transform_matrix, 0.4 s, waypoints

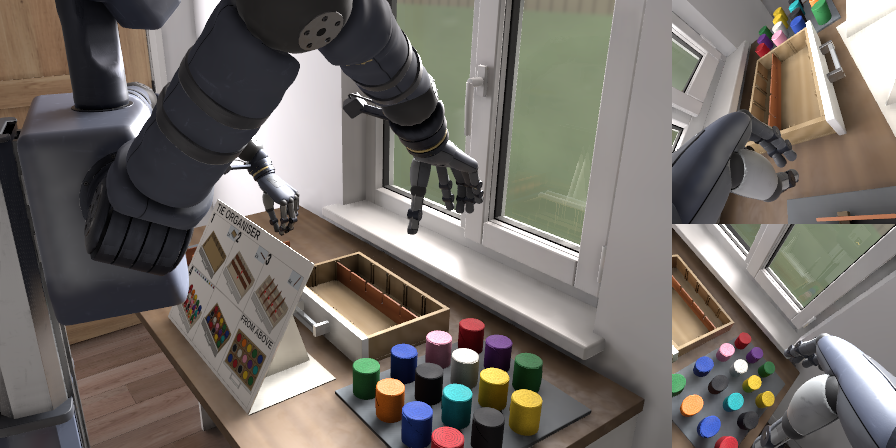R 491 -146 407, 0 0 -100, 87 50 0, 96, tips 15 -12 123, 21 106 124, 4 106 125, -13 107 122, -28 104 102. L 430 519 140, 3 -2 -100, -50 87 -3, 8, tips 15 -35 125, 23 -58 126, 7 -58 125, -10 -40 66, -22 -39 59. Camera 47 -913 753, 32 87 -38, 93 -36 -2
right matrix: -0.497 0.868 -0.004 0.491 0.868 0.497 -0.001 -0.146 0.002 -0.004 -1.000 0.407; gripper: 0.096; thumb: 0.015 -0.012 0.123; index: 0.021 0.106 0.124; middle: 0.004 0.106 0.125; ring: -0.013 0.107 0.122; little: -0.028 0.104 0.102
left matrix: -0.868 -0.496 0.025 0.430 -0.497 0.868 -0.023 0.519 -0.011 -0.033 -0.999 0.140; gripper: 0.008; thumb: 0.015 -0.035 0.125; index: 0.023 -0.058 0.126; middle: 0.007 -0.058 0.125; ring: -0.010 -0.040 0.066; little: -0.022 -0.039 0.059

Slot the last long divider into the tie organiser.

right matrix: -0.496 0.868 -0.004 0.491 0.868 0.496 -0.001 -0.146 0.001 -0.004 -1.000 0.407
left matrix: -0.965 -0.263 0.001 0.331 -0.263 0.965 -0.005 0.569 0.000 -0.005 -1.000 0.108; little: -0.021 -0.039 0.059
